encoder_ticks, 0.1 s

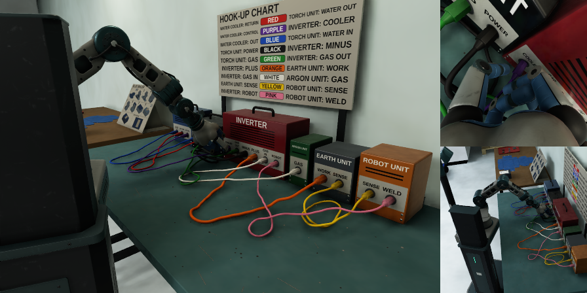R joints -25 102 50 91 -7 -3 82, 380 -513 57, 26 -62 -74, -92 -38 0, 26, tips 0 -22 158, -12 0 128, 0 22 157, 24 0 97. Torso joints 598. Base. Camera -663 -192 391, 92 -28 -28, -30 -95 -2
1768,3208,2617,3082,1974,2018,2982,26,0,-22,158,-12,0,128,0,22,157,24,0,97,598,0,0,2048

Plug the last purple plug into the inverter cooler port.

1754,3224,2590,3105,1972,2023,2982,25,0,-22,158,-13,0,128,0,23,157,24,0,99,598,0,0,2048
